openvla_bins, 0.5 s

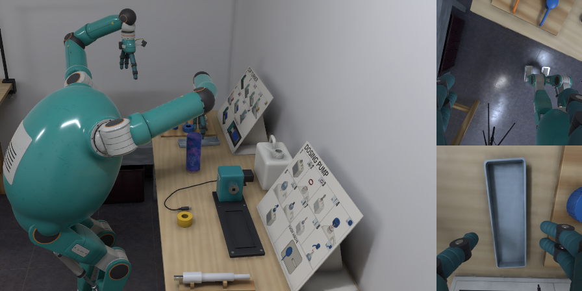R -80 -65 1994, -5 88 47, -25 -46 85, 76, tips 0 -47 146, 12 46 147, -12 46 147. L -393 -331 2014, -6 88 46, 49 43 -76, 126, tips 0 75 145, 12 -74 147, -12 -74 147. Base. Camera 938, 6 -88 -46

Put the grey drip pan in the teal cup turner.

126 152 140 127 126 129 154 128 128 128 128 128 128 128 128 128 128 128 128 128 128 128 255 128 128 128 128 128 128 128 128 128 128 128 128
